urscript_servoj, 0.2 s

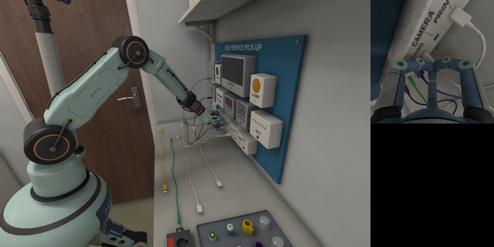R joints -31 41 91 93 -24 104, 614 288 110, 67 0 -74, -74 -7 -67, 1, tips 0 -6 130, 9 6 132, -7 5 133. Torso joints 255. Base. Camera 320 -518 539, 12 90 -42, 98 -17 -9
servoj([-0.5459, 0.7203, 1.5909, 1.6174, -0.4164, 1.8148])
rq_move(253)
set_thumb([0.000, -0.006, 0.130])
set_index([0.009, 0.006, 0.132])
set_middle([-0.007, 0.005, 0.133])
set_torso([0.255])
set_base([0.000, 0.000, 0.0000])

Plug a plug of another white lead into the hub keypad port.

servoj([-0.5389, 0.7335, 1.5644, 1.6379, -0.4120, 1.7871])
rq_move(255)
set_thumb([0.000, 0.003, 0.123])
set_index([-0.008, -0.004, 0.118])
set_middle([0.011, -0.006, 0.117])
